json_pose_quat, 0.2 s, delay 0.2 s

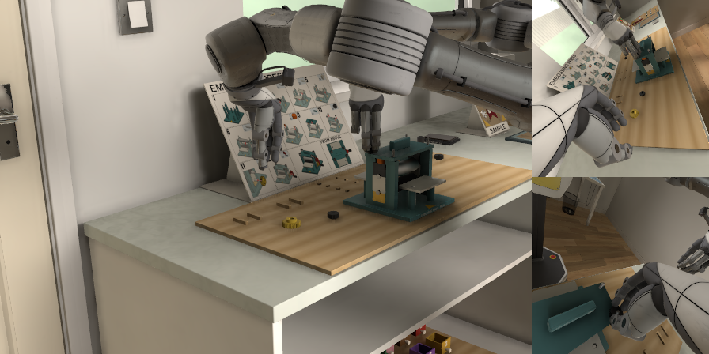R 586 72 916, 0 -2 -100, -55 83 -2, 13, tips 16 37 133, 26 65 134, 7 67 134, -11 44 64. L 567 402 958, 0 0 -100, -50 87 0, 29, tips 15 -28 134, 25 -74 135, 7 -74 135, -12 -74 131. Base. Camera -282 1229 1281, 69 -67 -29, -70 -71 -3
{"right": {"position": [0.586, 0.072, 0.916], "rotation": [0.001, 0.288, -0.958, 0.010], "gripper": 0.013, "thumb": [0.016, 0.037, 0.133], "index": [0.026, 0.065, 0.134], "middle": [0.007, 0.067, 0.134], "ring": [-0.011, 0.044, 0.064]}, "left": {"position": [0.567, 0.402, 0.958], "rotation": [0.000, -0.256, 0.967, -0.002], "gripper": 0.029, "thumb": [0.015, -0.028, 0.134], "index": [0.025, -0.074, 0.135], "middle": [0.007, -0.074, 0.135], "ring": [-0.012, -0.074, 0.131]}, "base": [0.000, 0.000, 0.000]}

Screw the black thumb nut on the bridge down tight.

{"right": {"position": [0.586, 0.072, 0.913], "rotation": [0.003, -0.092, -0.996, 0.002], "gripper": 0.000, "thumb": [0.014, 0.038, 0.132], "index": [0.025, 0.064, 0.133], "middle": [0.007, 0.064, 0.133], "ring": [-0.011, 0.046, 0.062]}, "left": {"position": [0.567, 0.403, 0.958], "thumb": [0.015, -0.029, 0.134], "middle": [0.007, -0.075, 0.135]}}
